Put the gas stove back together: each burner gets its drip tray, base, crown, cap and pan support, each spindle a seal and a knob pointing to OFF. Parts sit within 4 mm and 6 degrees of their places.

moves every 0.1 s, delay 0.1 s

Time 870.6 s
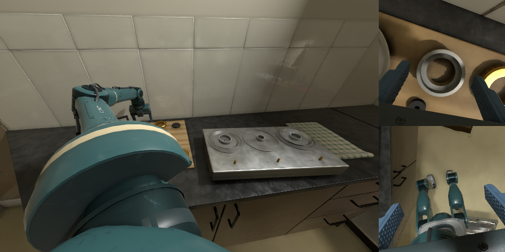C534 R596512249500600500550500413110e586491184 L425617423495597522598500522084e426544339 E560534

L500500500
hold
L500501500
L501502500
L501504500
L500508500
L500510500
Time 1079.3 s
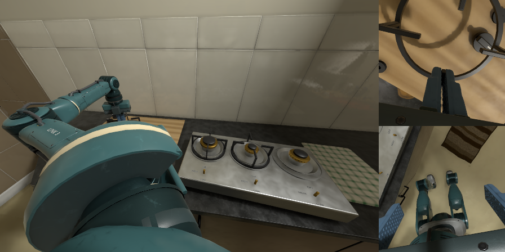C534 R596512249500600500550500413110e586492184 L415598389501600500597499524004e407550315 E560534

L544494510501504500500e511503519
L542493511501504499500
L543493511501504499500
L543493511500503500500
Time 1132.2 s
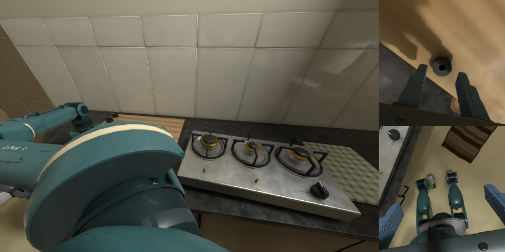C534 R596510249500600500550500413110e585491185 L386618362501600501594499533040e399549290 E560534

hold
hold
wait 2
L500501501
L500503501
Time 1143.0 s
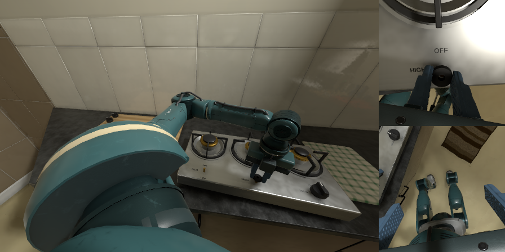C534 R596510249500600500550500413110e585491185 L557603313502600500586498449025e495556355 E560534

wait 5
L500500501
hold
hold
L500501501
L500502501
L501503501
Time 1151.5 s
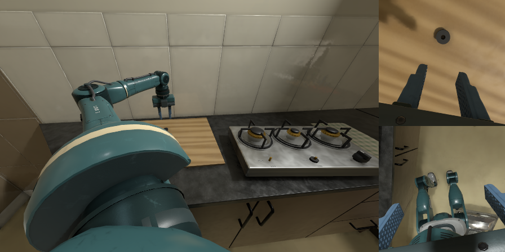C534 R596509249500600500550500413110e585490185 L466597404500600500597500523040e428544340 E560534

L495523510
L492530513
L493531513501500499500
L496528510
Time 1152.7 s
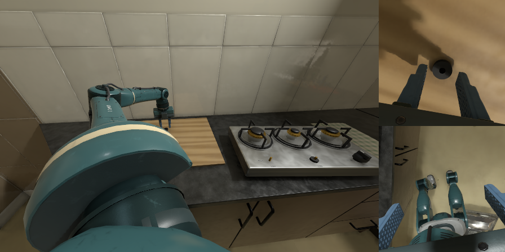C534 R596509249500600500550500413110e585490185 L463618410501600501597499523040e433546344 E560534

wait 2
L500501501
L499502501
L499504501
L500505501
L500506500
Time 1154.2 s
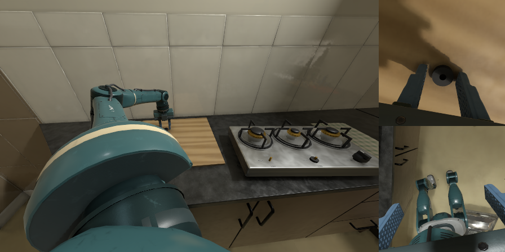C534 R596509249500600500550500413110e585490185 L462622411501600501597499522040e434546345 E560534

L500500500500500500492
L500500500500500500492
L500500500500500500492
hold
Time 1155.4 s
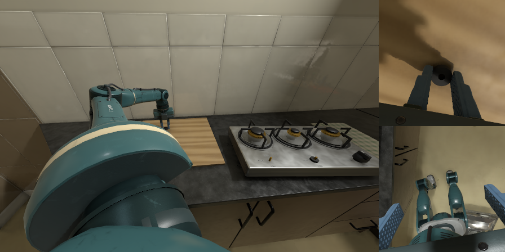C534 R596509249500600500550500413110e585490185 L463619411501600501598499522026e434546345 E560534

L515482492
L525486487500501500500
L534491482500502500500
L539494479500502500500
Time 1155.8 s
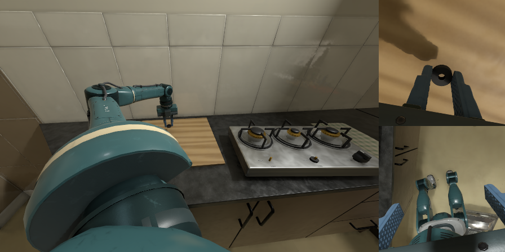C534 R596509249500600500550500413110e585490185 L471612406501600501598499521027e432545344 E560534

L540494476499503500500
L538493474499503500500
L537492473500503500500
L537491472500504500500
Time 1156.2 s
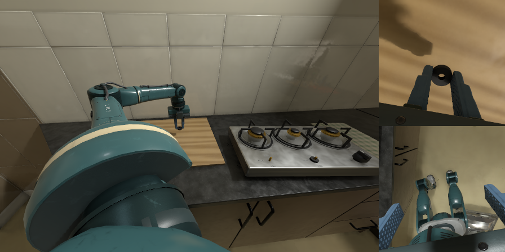C534 R596509249500600500550500413110e585490185 L487610396501600501599499517026e434545345 E560534

L538490472499505499500
L537490471499505499500
L538490470500505500500
L538491470500504500500
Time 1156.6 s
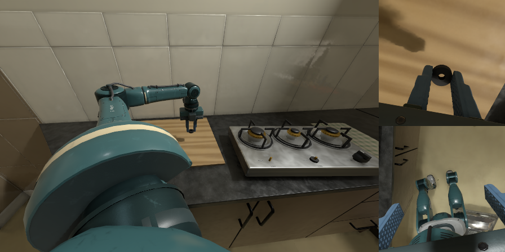C534 R596509249500600500550500413110e585490185 L504605383501600501600499510026e438547347 E560534

L537492470499504500500
L537493470500505500500
L536493472500505500500
Re500500500 L536492473500505500500e528502510
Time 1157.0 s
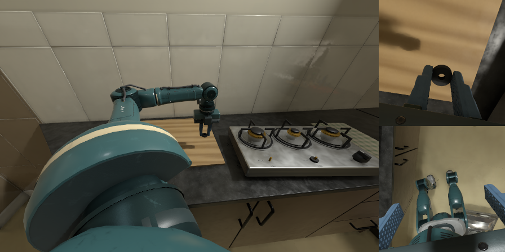C534 R596509249500600500550500413110e585490185 L520602370501600501600499503026e447549352 E560534

L536491473499505500500
L537490474500505499500
L537491473500505500500
L538491472500506500500
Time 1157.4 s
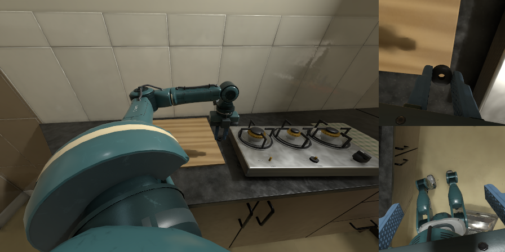C534 R596509249500600500550500413110e585490185 L534598360501600500600499496026e460551356 E560534

L539492473500506500500
L539493475500505499500
L539494477500505499500
L539496480500505500500
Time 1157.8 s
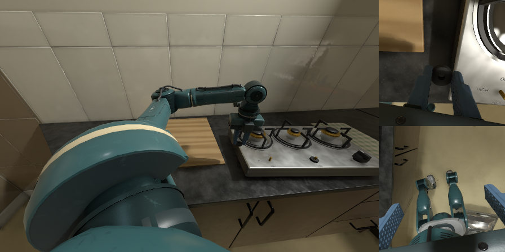C534 R596509249500600500550500413110e585490185 L553594347501600500599499487026e478552357 E560534

L540499486500505500500e541498494
L541502491500504500500e539497492
L538503491500503499500
L532504488
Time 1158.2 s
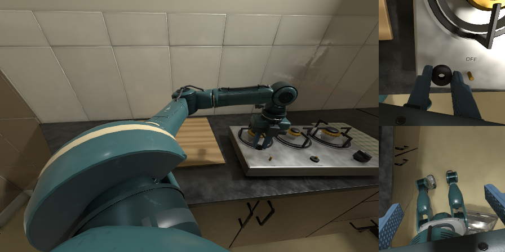C534 R596508250500600500550500413110e584490186 L571593341501600500598499481026e496551355 E560534

L525505488500501499500
L518507490
L510508494
L504508497
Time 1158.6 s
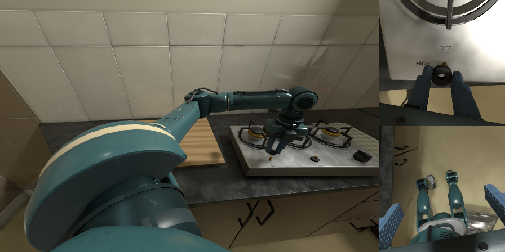C534 R596508250500600500550500413110e584490186 L580596336502600500598498479026e507552351 E560534

L501507499
L501506500
L501504501
hold
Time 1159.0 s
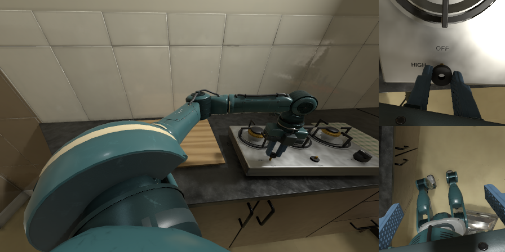C534 R596508249500600500550500413110e584490186 L581599336502600500598498479026e508553350 E560534

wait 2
L500501500
L500502500
L500503499
L500503500
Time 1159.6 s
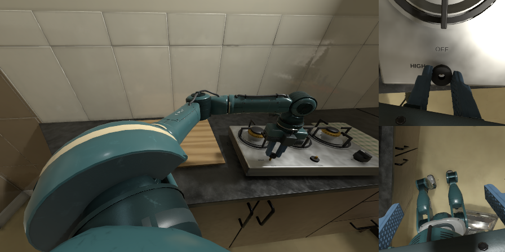C534 R596508249500600500550500413110e584490186 L581599336502600500598498479026e508553350 E560534

L500503500
L500503500
L500504500
L499505500
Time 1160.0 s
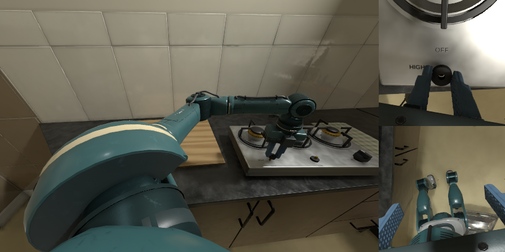C534 R596508249500600500550500413110e584490186 L581601336502600500598498479026e508554350 E560534

L499505500
L500505500
L501505500
L501505500
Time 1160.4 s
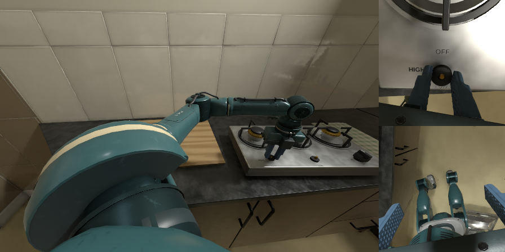C534 R596508249500600500550500413110e584490186 L581603336502600500598498479026e508555350 E560534

L500505500
L499505499
hold
L500502500
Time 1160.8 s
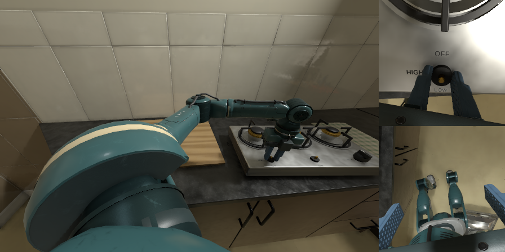C534 R596508249500600500550500413110e584490186 L581605336502600500598498479026e508556350 E560534

L500501500
hold
hold
L500500500500500501515
L501498500500500500510
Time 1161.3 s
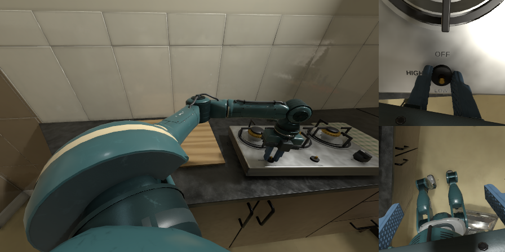C534 R596508249500600500550500413110e584490186 L581605336502600500598498479026e508556350 E560534

L501494500
L499490500500500500500
L496483500500499500500
L492478502500498500500
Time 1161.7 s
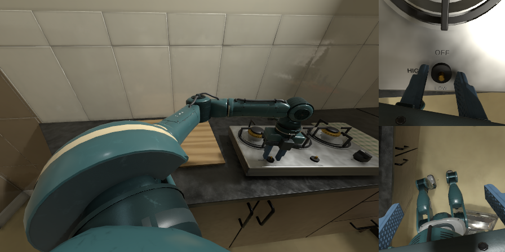C534 R596508249500600500550500413110e584490186 L581603336501600500598499479036e508555350 E560534

L479479506500494500500
L466483510500490500500e468491512
L456488514500487500500
L453493515500485500500
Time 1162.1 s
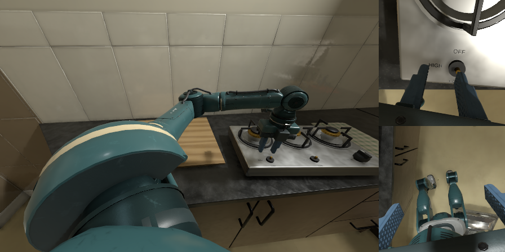C534 R596509249500600500550500413110e584490185 L572595338502600500599498488036e500553354 E560534

L453499516500484501500
L454503518499483501500
L455505522499483501500
L455506525500482501500
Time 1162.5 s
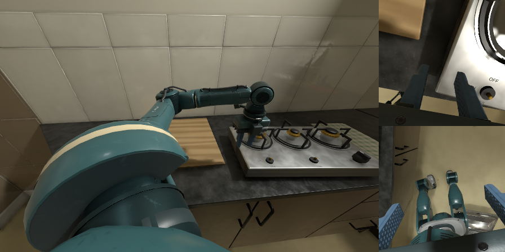C534 R596510249500600500550500413110e585490185 L552595345502600501599498512036e479553357 E560534

L456507525500482500500
L456507525500482500500
L455505524500482500500
L455504524500482501500
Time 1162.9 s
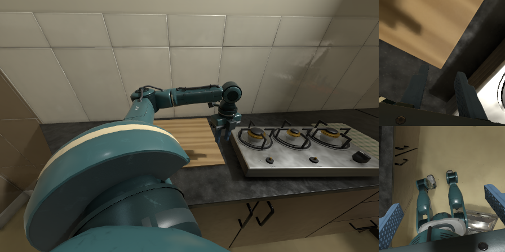C534 R596510249500600500550500413110e585490185 L533597356502600501592498538036e458551355 E560534

L456504524500482501500
L456505525500482500500
L455505524500482500500e465494482
L455505523500482500500e469496482
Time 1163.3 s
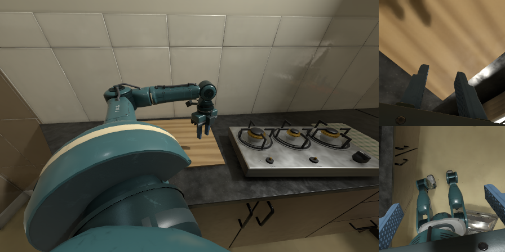C534 R596510249500600500550500413110e585490185 L516599365501600501580499559036e441547349 E560534

L455504523500482500500e472495482
L454502524500482500500
L452502522500482500500
L450503521500482501500
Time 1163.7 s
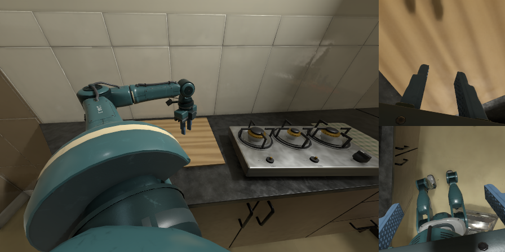C534 R596509249500600500550500413110e584490185 L494600377501600501559498581036e428544341 E560534

L451502520500482501500
L451502519500482500500
L452504520500482500500e487499486
L454506520500483500500
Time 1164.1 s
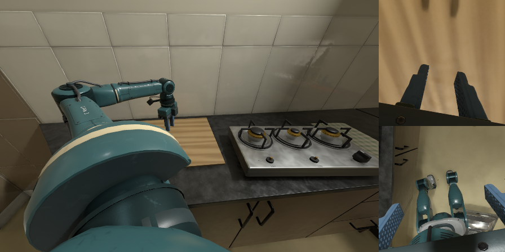C534 R596509249500600500550500413110e584490185 L475601385500600501537499593036e420541333 E560534

L454506519500482500500
L453504517500482501500
L454503517500483501500
L456503518500485500500
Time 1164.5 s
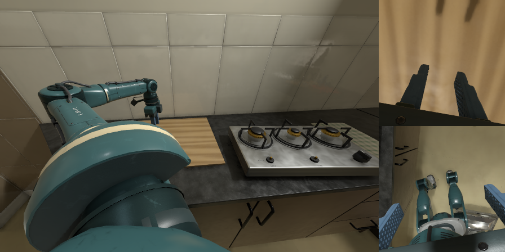C534 R596509249500600500550500413110e584490185 L452603394500600500508499600036e417541329 E560534

L460504517500488500500
L463504516501491501500
L466504514501493501500
L466505512500493500500
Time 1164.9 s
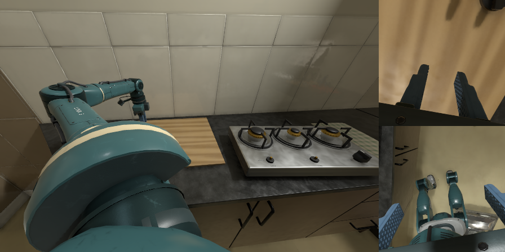C534 R596509249500600500550500413110e584490185 L434605402500600501488500599036e417541330 E560534

L466505512500493500500
L465504512500493501500
L464505512501493501500
L465507512501493500500
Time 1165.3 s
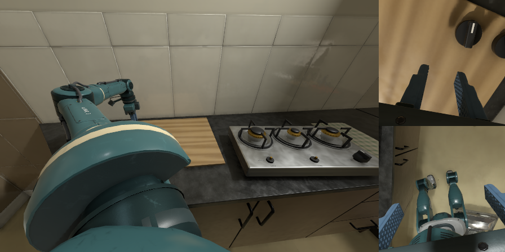C534 R596509249500600500550500413110e584490185 L419607407500600500478500597036e420543334 E560534

L473508509500495500500
L482509506500496501500
L491509504
L497509502
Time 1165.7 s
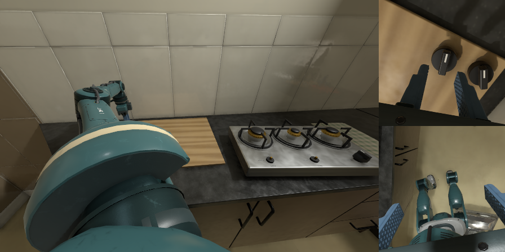C534 R596509249500600500550500413110e584490185 L407610411500600500470500595036e427547340 E560534

L499507500
L500504499
hold
hold
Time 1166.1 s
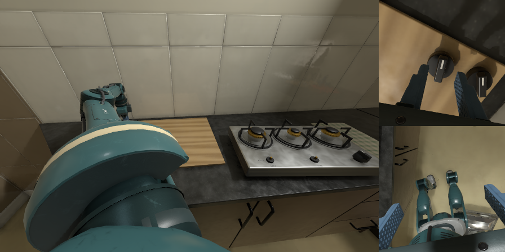C534 R596509249500600500550500413110e584490185 L406613411499600501469499595036e428548341 E560534

hold
hold
L500502500
L500503500
L501505500
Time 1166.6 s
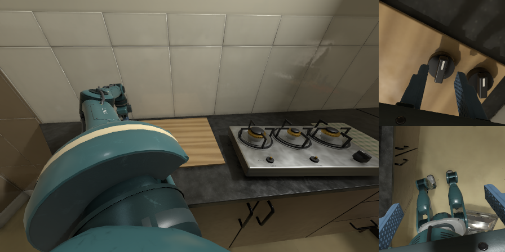C534 R596509249500600500550500413110e584490185 L406614411499600501469499595036e428548341 E560534

L500506500
L500506500
L500505500500501500500
L501505500
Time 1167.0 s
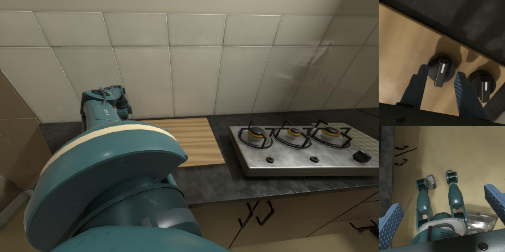C534 R596509249500600500550500413110e584490185 L406616411499600501469499595036e429548341 E560534

L500504500
L500503499
L500502500
hold
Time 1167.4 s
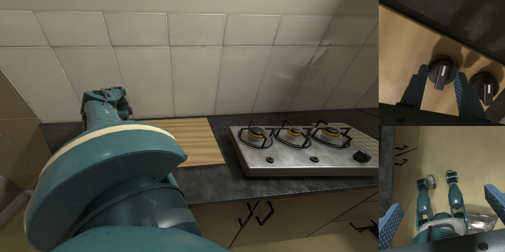C534 R596509249500600500550500413110e584490185 L407618411499600501470499595036e429549341 E560534

hold
hold
L500500500500500500464
hold
hold
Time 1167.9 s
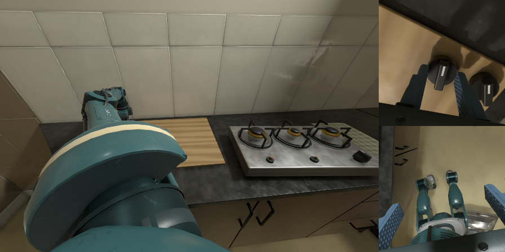C534 R596509249500600500550500413110e584490185 L406618411499600501470499595032e429549342 E560534

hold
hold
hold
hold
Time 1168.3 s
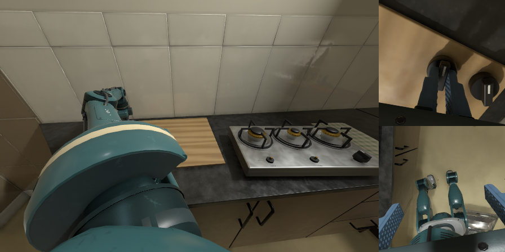C534 R596509249500600500550500413110e584490185 L407618411499600501470499595011e429549342 E560534

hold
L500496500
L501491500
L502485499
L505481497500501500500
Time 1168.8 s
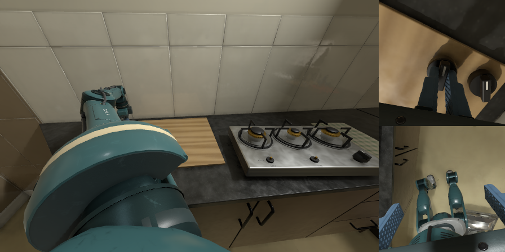C534 R596509249500600500550500413110e584490185 L407615411499600501470499595011e429548341 E560534

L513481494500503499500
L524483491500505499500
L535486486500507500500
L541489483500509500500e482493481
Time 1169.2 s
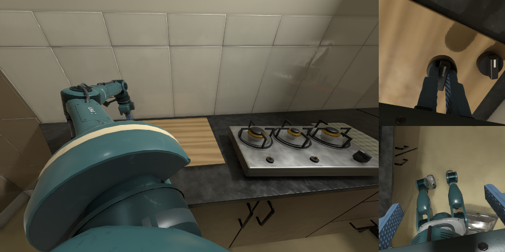C534 R596509249500600500550500413110e584490185 L413608409500600501474499597011e422544336 E560534

L542491482500510500500
L542493483499509499500
L543494483499510499500
L544494483499512499500
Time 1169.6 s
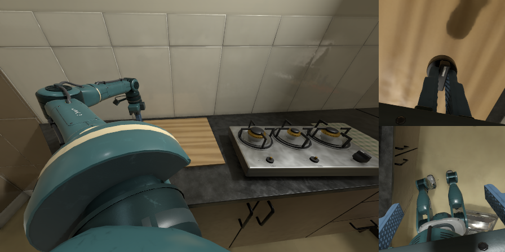C534 R596509249500600500550500413110e584490185 L433604400499600501489499599011e416541328 E560534

L543494482500513500500
L543494482500514500500
L544494482499514499500
L544494483499515499500
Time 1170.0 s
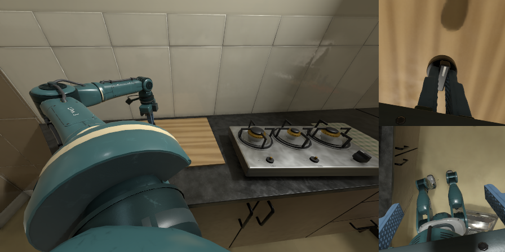C534 R596509249500600500550500413110e584490185 L452601392500600502510498599011e415539327 E560534

L543494483500515500500
L541495483500514500500e507505509
L541495482499514499500e509506511
L542495483499514499500e511505513
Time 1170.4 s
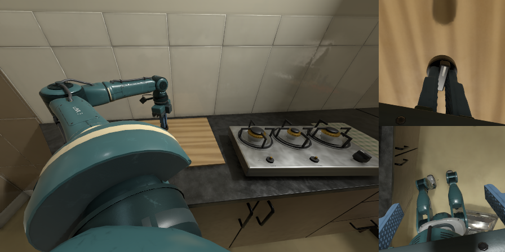C534 R596509249500600500550500413110e584490185 L470598385500600501531499595011e418540330 E560534

L542496483500514500500e515505516
L543496484500515500500
L543496483500515500500
L544494482500514499500
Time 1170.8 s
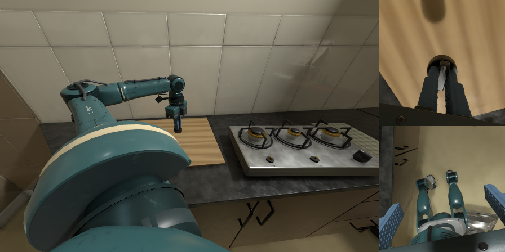C534 R596509249500600500550500413110e584490186 L486596378500600501549499587011e424542337 E560534

L544494481500514500500
L543494481499515500500
L542494481499515500500
L541494481500515500500
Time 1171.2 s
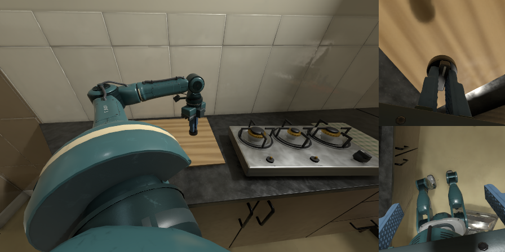C534 R596509249500600500550500413110e584490185 L507593369501600500569499572011e435545345 E560534

L541496479500515499500
L542497478500514499500e536505515
L544496477500514500500e541504515
L545495476500515500500
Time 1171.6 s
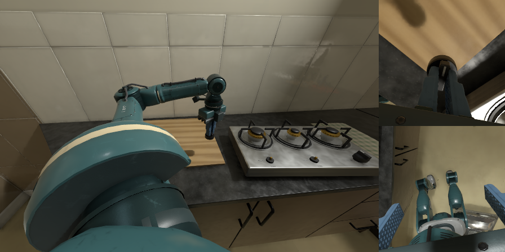C534 R596509249500600500550500413110e584490185 L525592360501600500583499555011e449550353 E560534

L543495477500515500500
L540496477500515499500
L539496478500515499500
L540497479500515500500
